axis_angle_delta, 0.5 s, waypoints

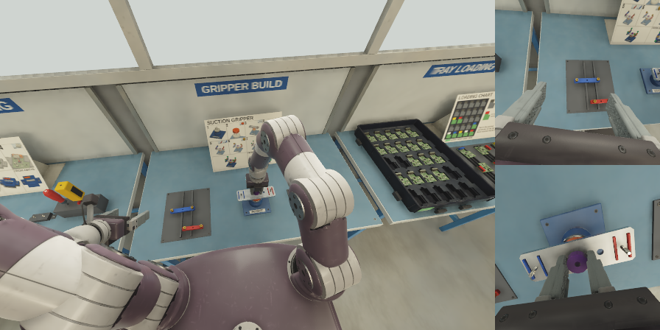R 437 -116 117, 1 -1 -100, -7 -100 0, 31. L 308 336 308, 66 -12 -75, -20 -98 -1, 94. Base. Camera 15 -10 893, 60 -9 -80, -15 -99 0

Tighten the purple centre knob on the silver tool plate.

right position: 0.0 0.1 0.0; rotation: 0.02 -0.01 -1.00 46.7; gripper: 0.0
left position: 0.0 0.1 0.0
base: 0.0 0.0 0.0
